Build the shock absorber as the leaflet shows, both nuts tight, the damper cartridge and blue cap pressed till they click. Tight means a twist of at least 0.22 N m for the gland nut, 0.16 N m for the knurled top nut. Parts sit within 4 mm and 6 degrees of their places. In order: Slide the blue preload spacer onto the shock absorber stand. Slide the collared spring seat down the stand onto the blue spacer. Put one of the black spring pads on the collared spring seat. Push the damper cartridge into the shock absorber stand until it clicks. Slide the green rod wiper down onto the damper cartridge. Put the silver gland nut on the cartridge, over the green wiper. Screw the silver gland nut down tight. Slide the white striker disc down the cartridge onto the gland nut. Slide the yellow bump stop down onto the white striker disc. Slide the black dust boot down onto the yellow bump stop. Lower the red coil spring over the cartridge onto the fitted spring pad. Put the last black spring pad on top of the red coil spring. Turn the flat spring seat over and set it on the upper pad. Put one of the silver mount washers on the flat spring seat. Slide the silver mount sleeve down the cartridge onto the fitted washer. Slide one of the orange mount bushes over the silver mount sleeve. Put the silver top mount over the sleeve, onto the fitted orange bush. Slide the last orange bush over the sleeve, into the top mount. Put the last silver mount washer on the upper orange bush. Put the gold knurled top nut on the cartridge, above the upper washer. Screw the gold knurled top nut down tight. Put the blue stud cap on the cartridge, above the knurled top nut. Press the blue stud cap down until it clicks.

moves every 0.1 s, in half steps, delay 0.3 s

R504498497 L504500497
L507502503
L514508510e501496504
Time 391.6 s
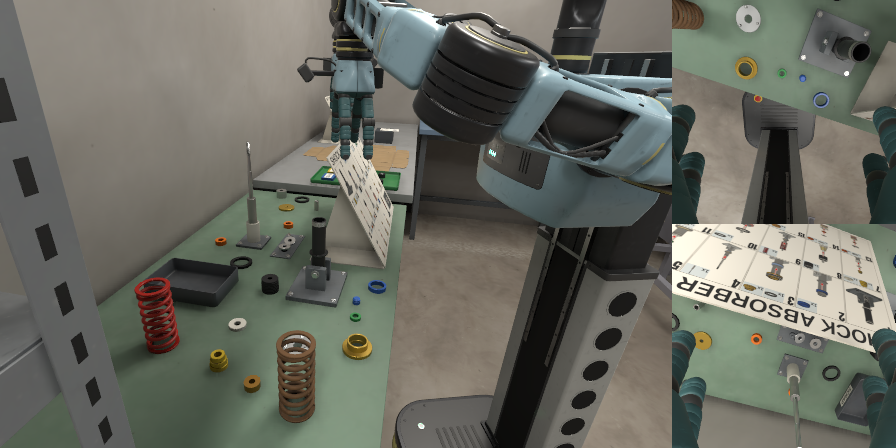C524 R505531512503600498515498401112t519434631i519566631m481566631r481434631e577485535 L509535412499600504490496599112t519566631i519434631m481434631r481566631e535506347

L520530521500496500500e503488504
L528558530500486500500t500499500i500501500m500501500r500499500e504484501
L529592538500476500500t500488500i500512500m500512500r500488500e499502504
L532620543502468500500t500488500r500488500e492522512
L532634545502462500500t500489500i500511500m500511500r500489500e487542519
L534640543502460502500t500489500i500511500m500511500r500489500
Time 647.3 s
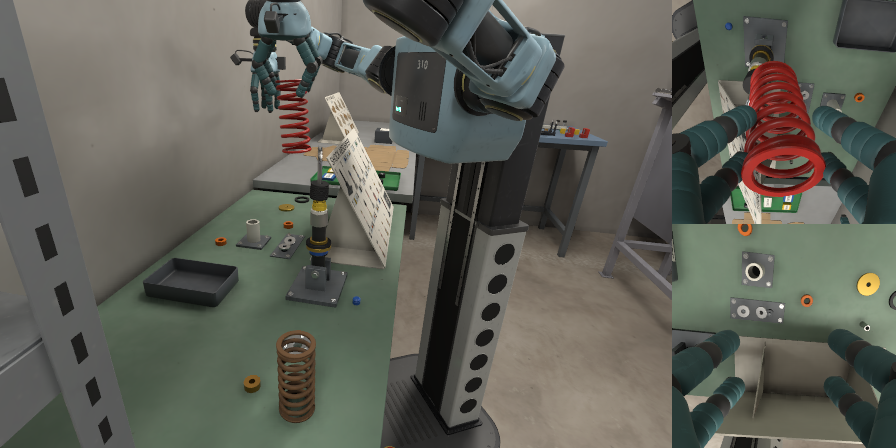C524 R452532517497600502507498600057t519464631i519537631m481537631r481463631e499498572 L484512433498598521402494518036t519526631i519474631m481470631r481531632e522482360

hold
hold
hold
hold
hold
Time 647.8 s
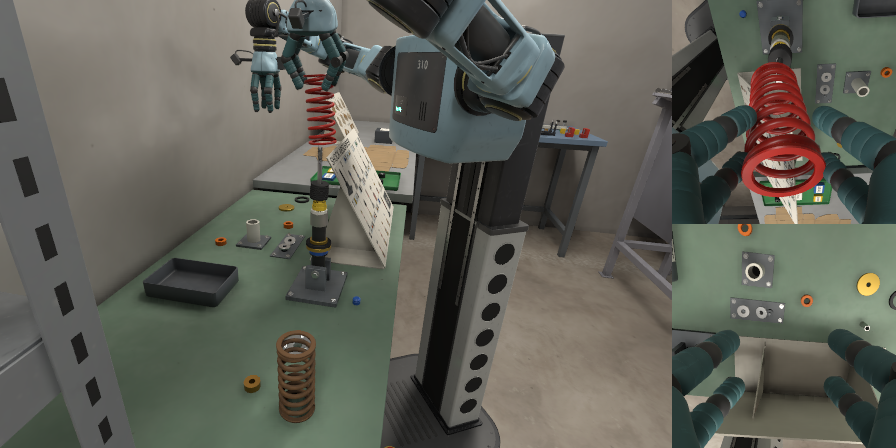C524 R452532517497600502507498600057t519464631i519537631m481537631r481463631e499498572 L492511439501598522404495528036t519526631i519474631m481470631r481531632e521481362

hold
L502508502502500504500
L502520506504500506500
L504536502506500510500
L510546498506500510500
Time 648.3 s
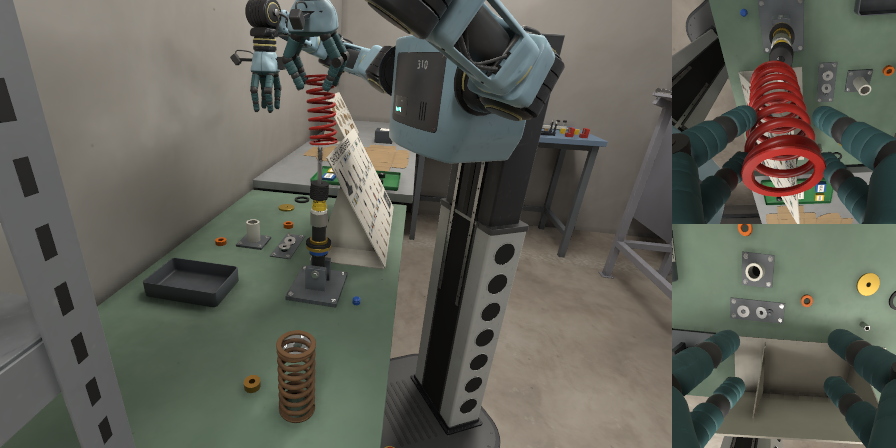C524 R452532517497600502507498600057t519464631i519537631m481537631r481463631e499498572 L492511440501598522404495528036t519526631i519474631m481470631r481531632e521481362

L512554492506500510500
L512554492506500510500
L508554496
L506552500
L506544500
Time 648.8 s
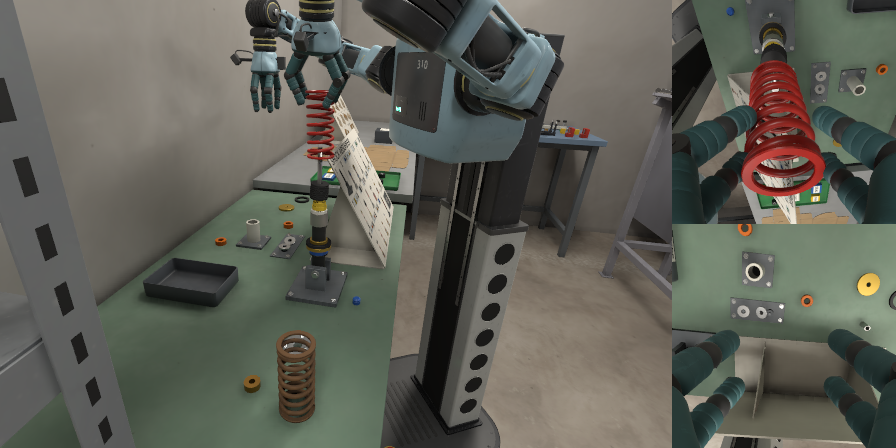C524 R452532517497600502507498600057t519464631i519537631m481537631r481463631e499498572 L493521440494597525405487528036t519526631i519474631m481470631r481531632e523486357

L506534500
L506520500
hold
L504502498
hold
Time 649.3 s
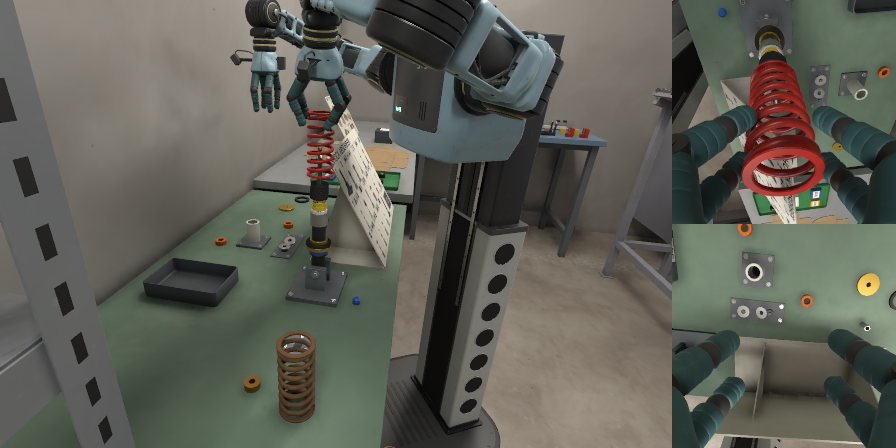C524 R451532517497600502507498600057t519464631i519537631m481537631r481463631e499498572 L493529440493596526405485528036t519526631i519474631m481470631r481531632e523490355

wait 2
L502504496502500500500
L502510496
L502514496
L502514496
L502514496
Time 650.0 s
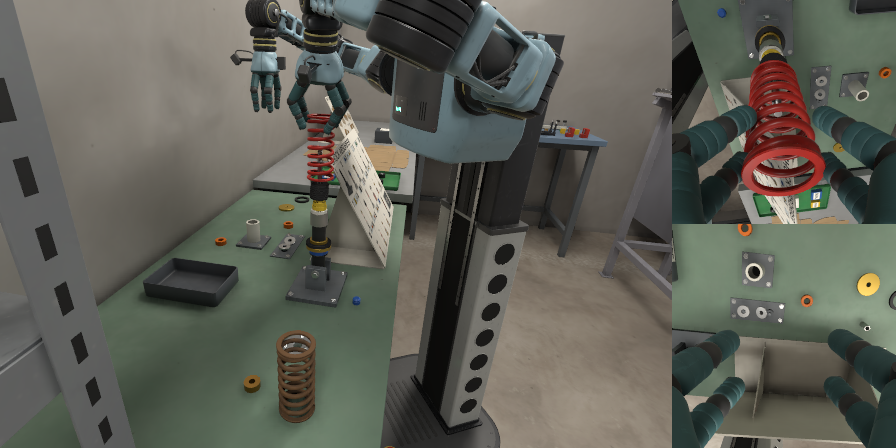C524 R452532517497600502507498600057t519464631i519537631m481537631r481463631e499498572 L493531440493596526405485528036t519526631i519474631m481470631r481531632e523491355

L502514498
L504510498
hold
hold
hold
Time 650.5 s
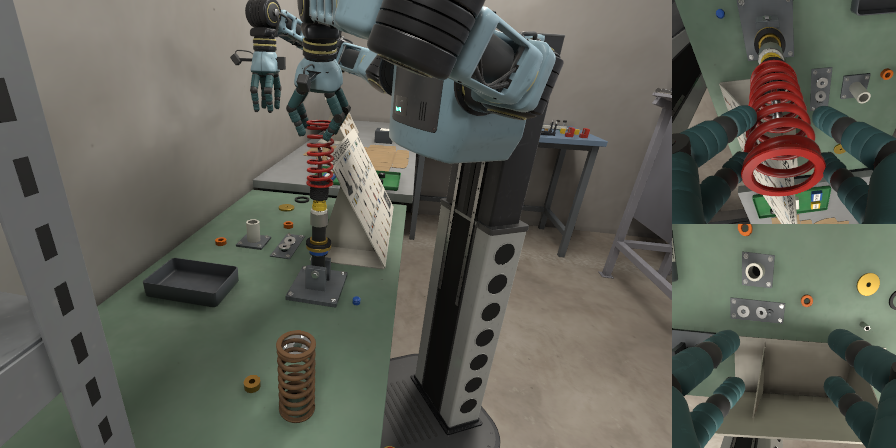C524 R452532517497600502507498600057t519464631i519537631m481537631r481463631e499498572 L493534440493596527405485528036t519526631i519474631m481470631r481531632e523492354

hold
L502518498
L502540498
L502564498
L502576498
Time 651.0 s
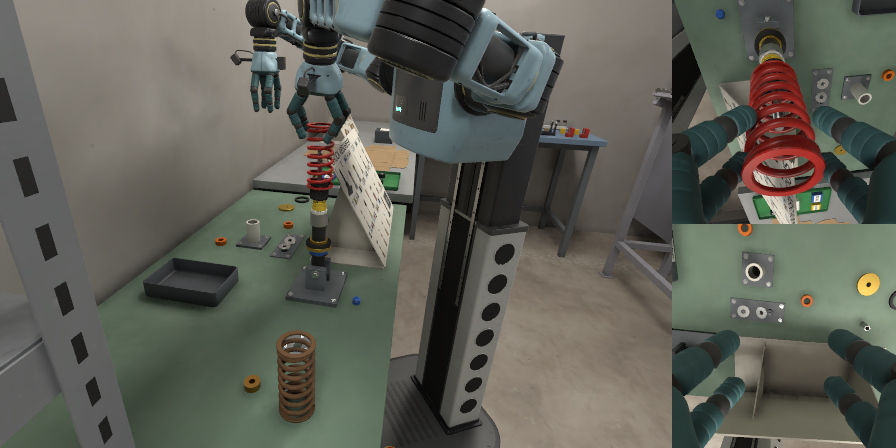C524 R452532517497600502507498600057t519464631i519537631m481537631r481463631e499498572 L493535440493596527405485528036t519526631i519474631m481470631r481531632e523493354

L502574498
L504562498
L506550498
L506544498
L506550500e500516498
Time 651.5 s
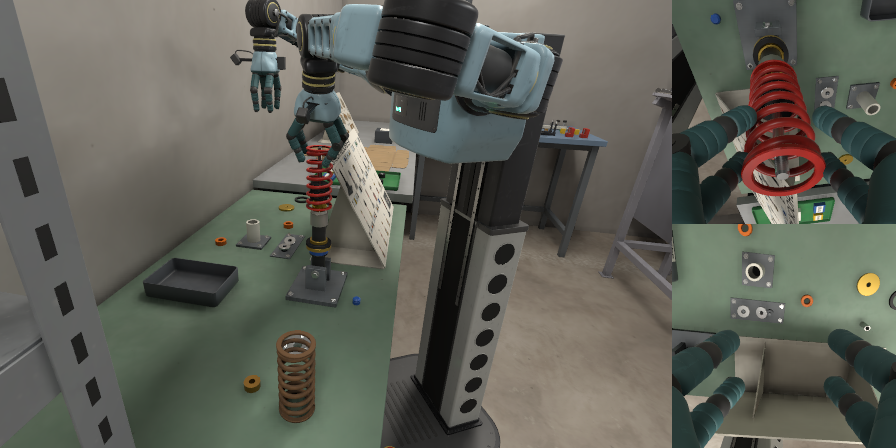C524 R452532517497600502507498600057t519464631i519537631m481537631r481463631e499498572 L493548440493596527405486528036t519526631i519474631m481470631r481531632e523498353

L506558500
L504562500
L504558498
L504548498
L502536498
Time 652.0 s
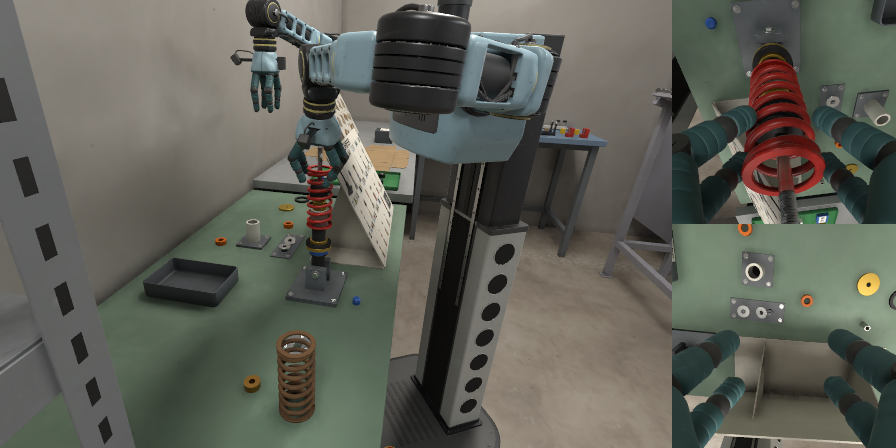C524 R452532517497600502507498600057t519464631i519537631m481537631r481463631e499498572 L493560440493596527405485528036t519526631i519474631m481470631r481531632e522503353

L502524498
L502514498
hold
Lt500507500i500493500m500528489r500470488
Lt500519500i500481500m500516495r500487496
